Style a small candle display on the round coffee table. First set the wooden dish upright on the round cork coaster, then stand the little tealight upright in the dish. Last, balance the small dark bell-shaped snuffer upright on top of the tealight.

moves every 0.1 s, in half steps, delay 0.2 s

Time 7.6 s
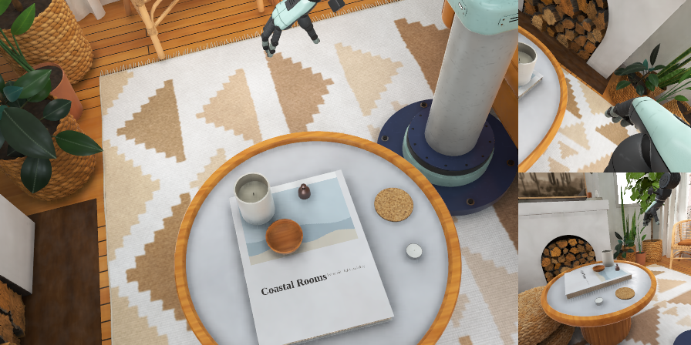C557 R491718476500600500402500479096t515488623i521606624m504606625r487607622l472604602e550577493

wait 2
Ri501500500r500489501l500498501
Ri502500500m501500500r500458494l502476507
Rm502500500r502436467l506446496
Rm502500500r503447447l507438468
Ri501500500r502475452l504460454
hold
Rl501500485
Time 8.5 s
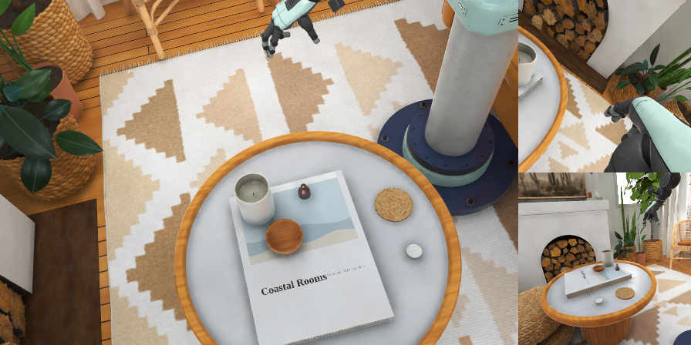C557 R491718476500600500402500479096t515488623i523606624m506606625r490540582l478542588e550577493

Rr500500498l501500497
R501500496l501500498
R501502488500498500500
R499504474500496500500r500500499l500500498
R495508462502494501500l500500498
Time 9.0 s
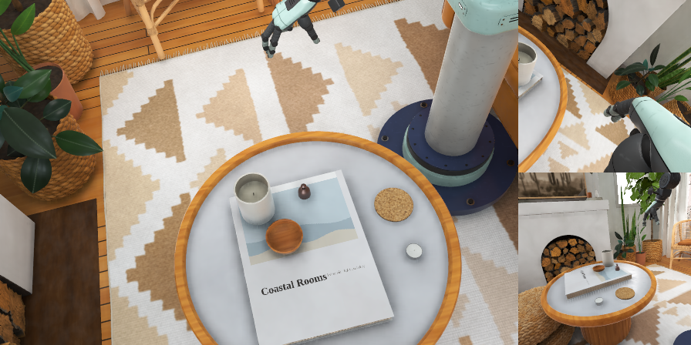C557 R491718476500600500402500479096t515488623i524605624m506606625r490540567l479539562e550577493

R494512447502490501500
R493516431502488501500
R493520417502486501500
R494520405503484502500
R495522398504482501500
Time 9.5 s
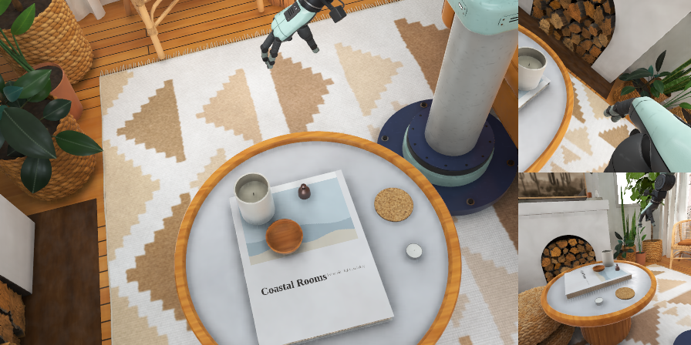C557 R490720466499600501404499473096t515488623i524605624m506606625r490540566l478539560e548580485

R492524388503480502500
R491526383503480502500
R491526378503478502500
R491524378505478503500
R490524377503478502500
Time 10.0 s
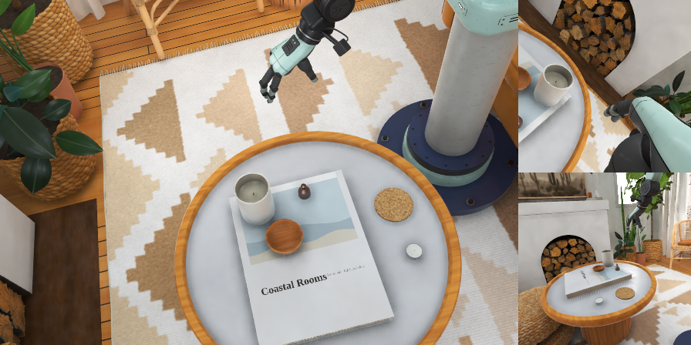C557 R488725443498600503408499460096t515488623i524605624m506606625r490540566l478539560e547586468

R490522377503480502500
R489522381503480502500
R492520384503480502500
R493520389503480502500
R495520398503482502500
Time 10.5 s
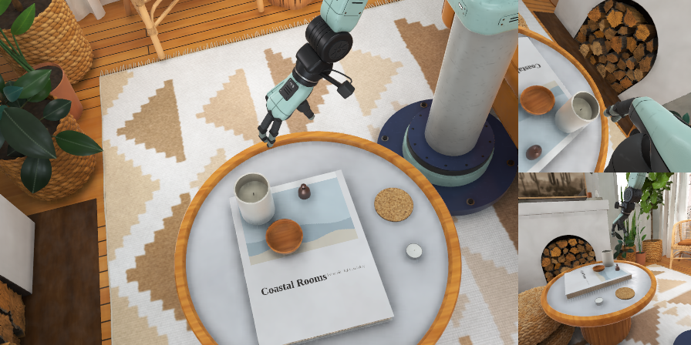C557 R486730417496600506416499446096t515488623i524605624m506606625r490540566l478539560e549595451

R496518409503484502500
R497516422502486501500
R497512432502488501500
R497510446500490503500
R498506462
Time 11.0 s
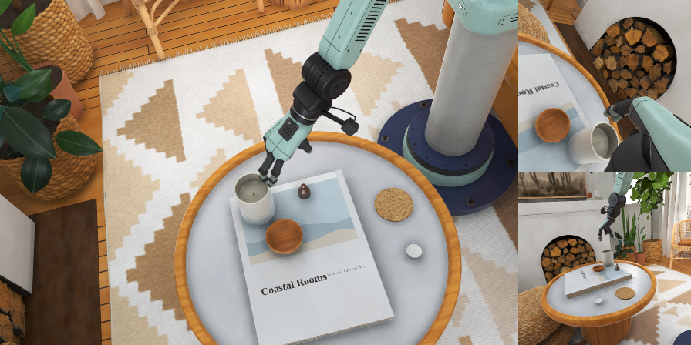C557 R485734397494600507423500436096t515488623i524605624m506606625r490540566l478539560e551603441

R498502479
R500500490500498500500
hold
hold
hold
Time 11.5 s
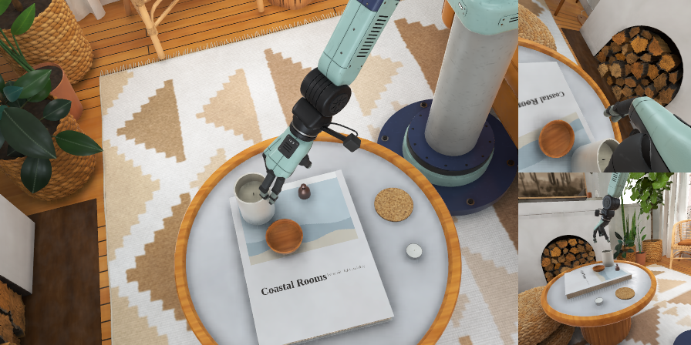C557 R485735390493599508426500433096t515488623i524605624m506606625r490540566l478539560e552605438

R495506497
R493512490
R486524478
R483534468
R476548461
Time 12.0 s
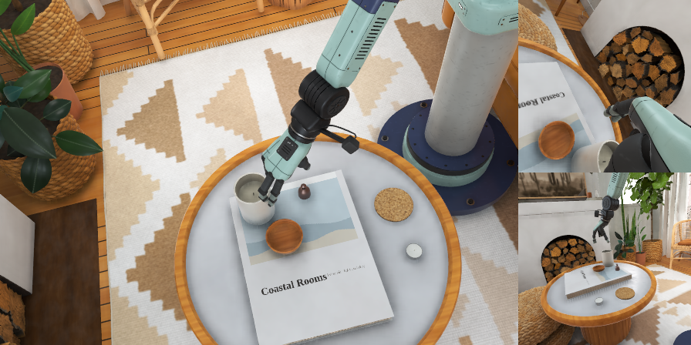C557 R484737389493599508426500433096t515488623i524605624m506606625r490540566l478539560e551608437

R474560457
R476574461
R481584469
R488592482
R494596491
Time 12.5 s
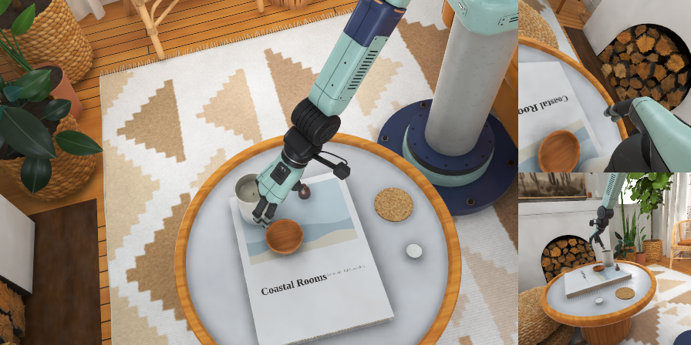C557 R479750380493599508426500433096t515488623i524605624m506606625r490540566l478539560e549623431

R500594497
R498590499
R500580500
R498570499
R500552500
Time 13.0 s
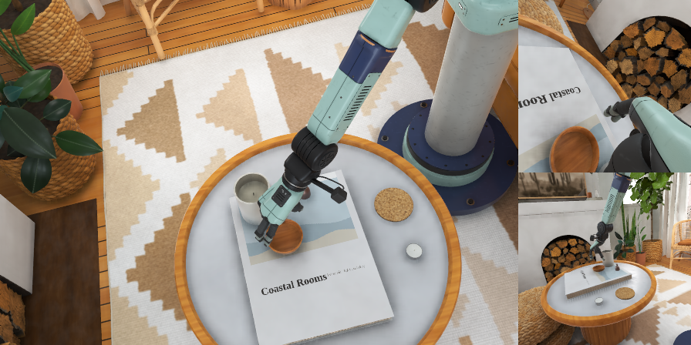C557 R478770379493599508426500433096t515488623i524605624m506606625r490540566l478539560e547641428

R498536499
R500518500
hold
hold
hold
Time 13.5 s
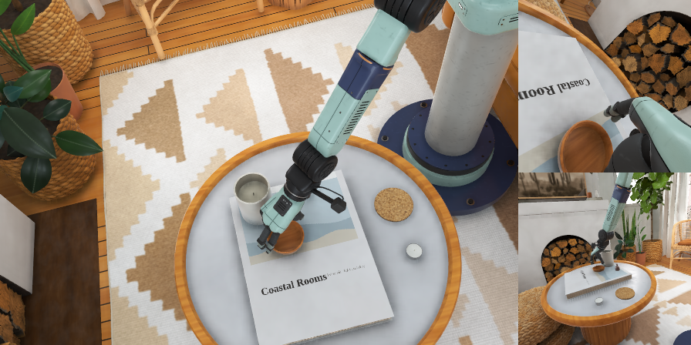C557 R478777379493599508426500433096t515488623i524605624m506606625r490540566l478539560e546648428

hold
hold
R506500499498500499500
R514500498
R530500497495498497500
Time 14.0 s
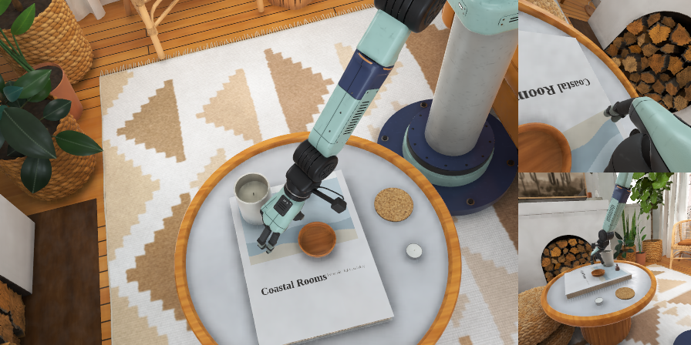C557 R478777379493599507426500433096t515488623i524605624m506606625r490540566l478539560e546648428

R541500495493498495500
R551500494493498493500
R555500492493496493500
R555502492495496494500
R549504493495496494500
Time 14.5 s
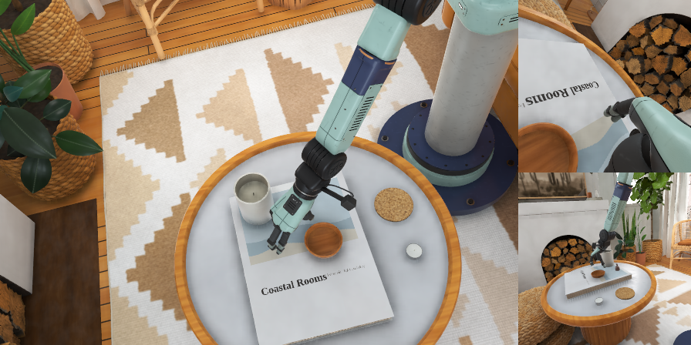C557 R487777378496600503427500432096t515488623i524605624m506606625r490540566l478539560e545644430

R533510494495498494500
R518514498
hold
R503506500
hold
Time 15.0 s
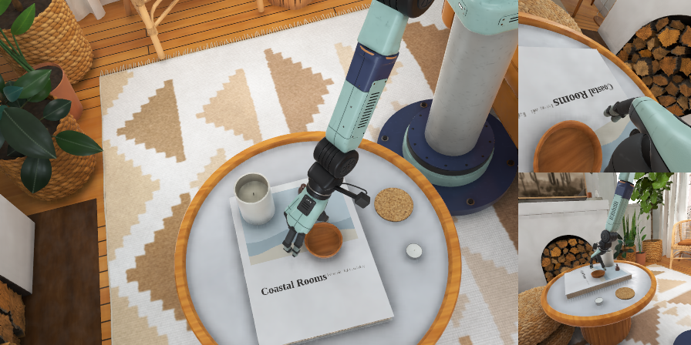C557 R494779377500600500428500431096t515488623i524605624m506606625r490540566l478539560e543644431

hold
R504500501
R508500499
R517500497
R523500495
R531500495
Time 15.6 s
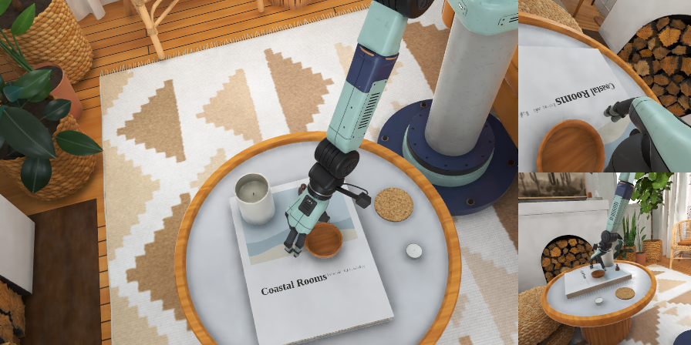C557 R494779377500600500428500431096t515488623i524605624m506606625r490540566l478539560e543644431

R533502494
R528510495
R522520496
R512528501
R507528500
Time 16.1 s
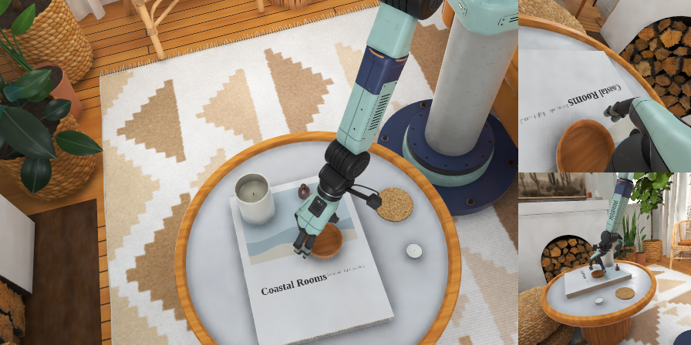C557 R500780376500600500428500431096t515488623i524605624m506606625r490540566l478539560e547643428

R500522500
R500516500
hold
hold
hold
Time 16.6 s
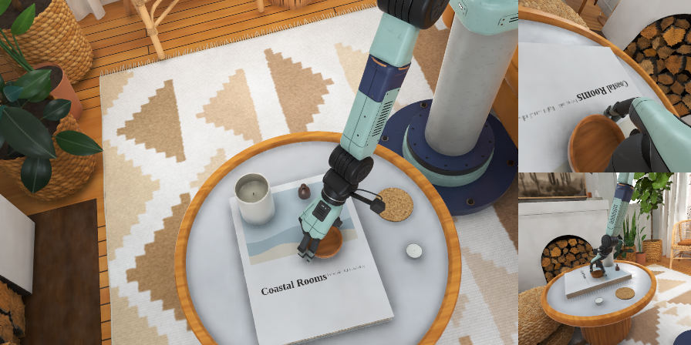C557 R501785376500600500428500431096t515488623i524605624m506606625r490540566l478539560e547647427

Rt500505501i500493501m500494500
Rt500512501i500492501m500488500
Rt500508501i500493501
Rm500495500
Rt500504501i500497501m501500500
Rt500512502i500494501m500497500r500501498l501500498
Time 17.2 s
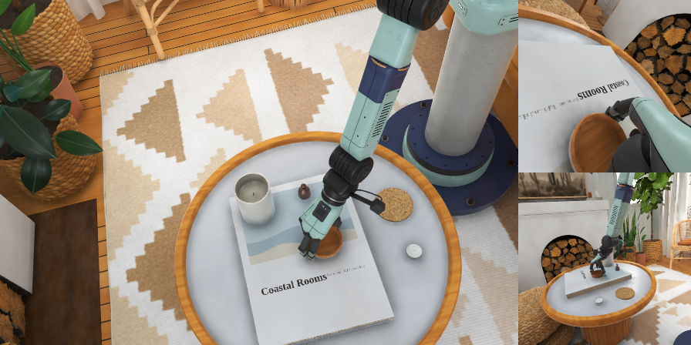C557 R502785376500600500428500431088t515495624i524599625m506597625r490540566l478539560e547647427

Rt500519502i499491501m500493500r500500497l501500497
Rt501520502i499490501m500492500
Ri499489501m500491500r500500497l501500497
Rm500491500r500500497
Rl501501497
Rr500500497
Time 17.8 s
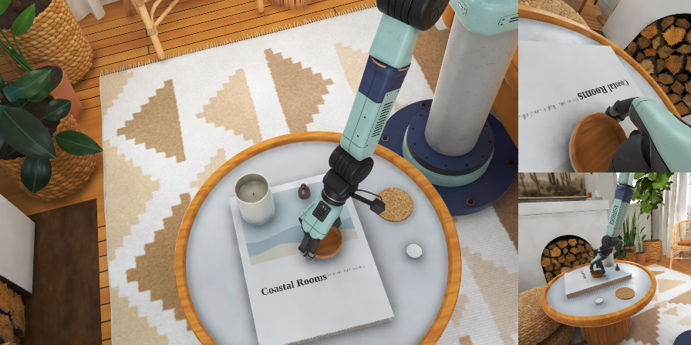C557 R502785376500600500428500431085t515497625i524597625m506597625r490540562l479539557e547647427

hold
Rr500501497l500500498
hold
R501494498
R501486498r500501498l500501498
R501474498
R502462501
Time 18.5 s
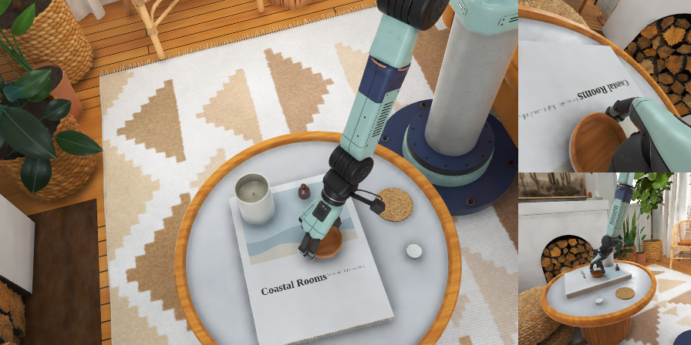C557 R502785376500600500428500431085t515497625i524597625m506596625r490541558l479540553e547647427

R503448502r499502499l500501499
R507438505500498500500
R521436512500496500500
R537442524
R559460537500494500500
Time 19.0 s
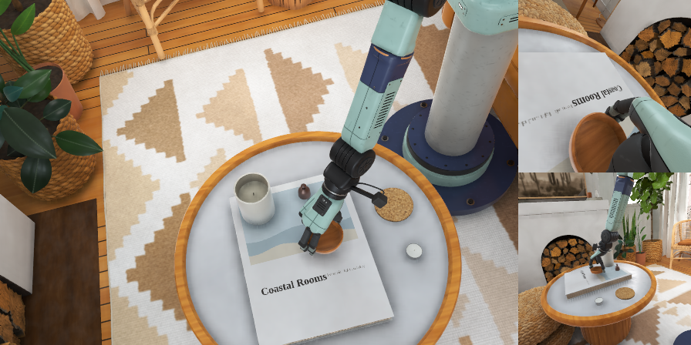C557 R502775376500600500428500430085t515497625i524597625m506596625r490543556l478542551e548636428

R575480544500494500500
R584496551501492498500
R588500553501492498500
R589500554501492498500
R591498555500492500500
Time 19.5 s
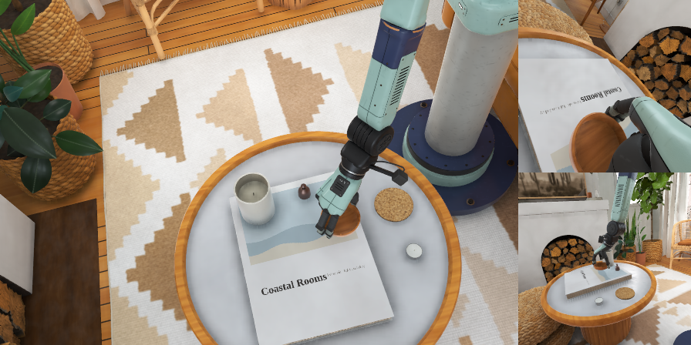C557 R516769384500600500431500427085t515497625i524597625m506596625r490543556l478542551e549625430

R591500555500492500500
R586500554500492500500
R582502551501492498500
R577502548501494498500e500500500
R569508542500494500500e500510497
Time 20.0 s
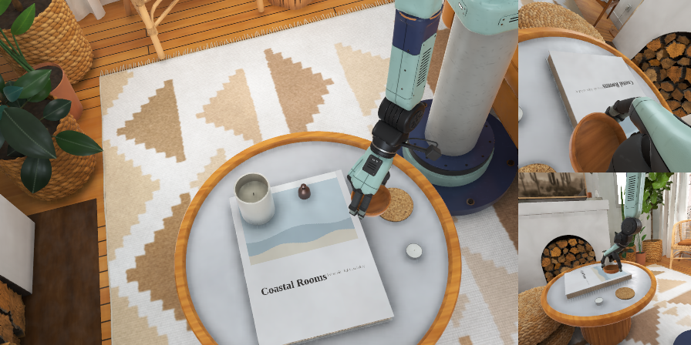C557 R535769396499600500436499423085t515497625i524597625m506596625r490543556l478542551e551622429

R559518537e497522493
R539530525e499534487
R522538514e497540488
R508534503e496536492
R502526501e496526495
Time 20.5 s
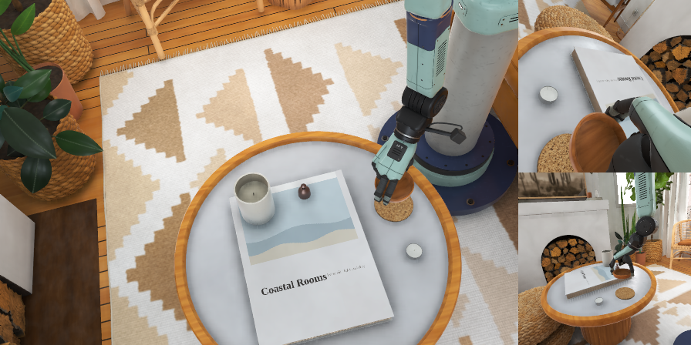C557 R548772404499600500438499421085t515497625i524597625m506596625r490543556l478542551e551627428

Re497514498
hold
hold
R500500500
hold
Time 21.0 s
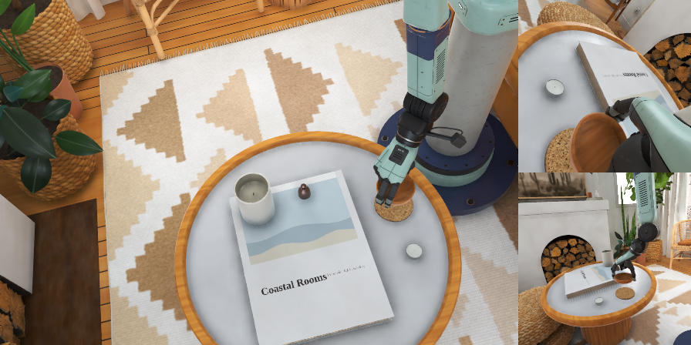C557 R548776404500600500438499421085t515497625i524597625m506596625r490543556l478542551e550630427

hold
R500504500
R500508500
R500516500
R500522500
R501528498t502518501
R501532498
R503536500
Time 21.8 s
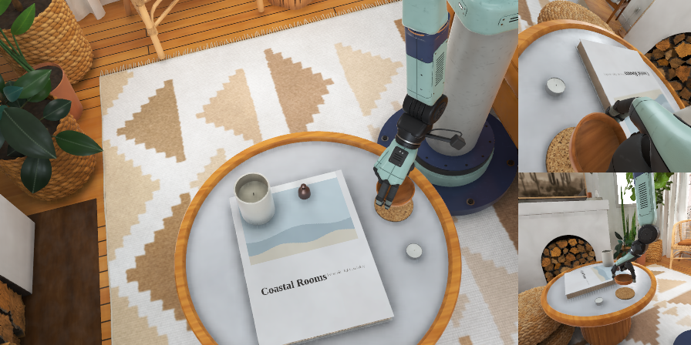C557 R548778404500600500438500421085t515497625i524597625m506596625r490543556l478542551e550633427

R501538498
R503538500
R503538500
R502534501t500516501m500492500
R501528498i499491501
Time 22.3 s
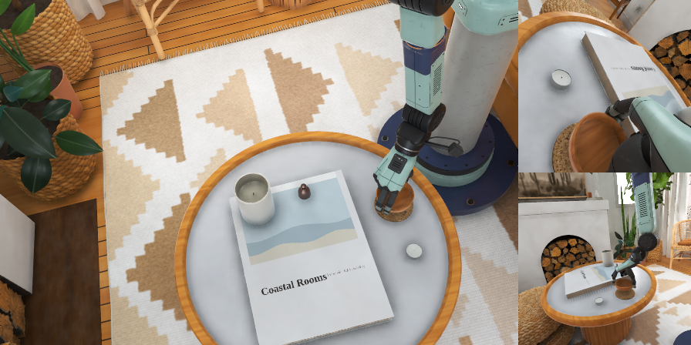C557 R549787404500600500438500421084t516498624i524597625m506596625r490543556l478542551e550642426

R501520498t500515501
R501514498m500493500
Rt500514502i499492502
Rt500513501i499493501m500494500
Rt500512501
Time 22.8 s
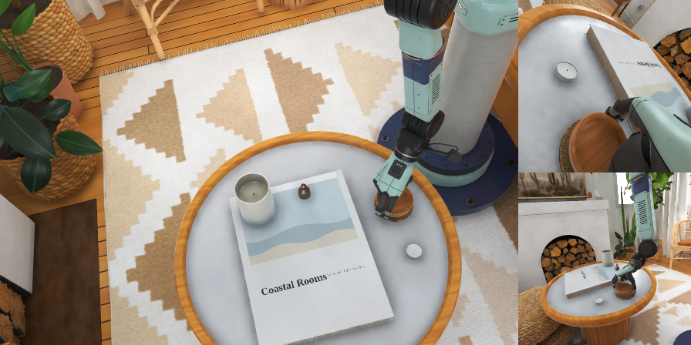C557 R549792404500600500438500421084t516497624i524597625m506596625r490543556l478542551e550646425

Rt500516501i500491501m500493500
Rt500517502m500492500
Rt500512501i500494501m500495500
Rt500504500i499498500m500498500
Rt500499500i499501500m500501500
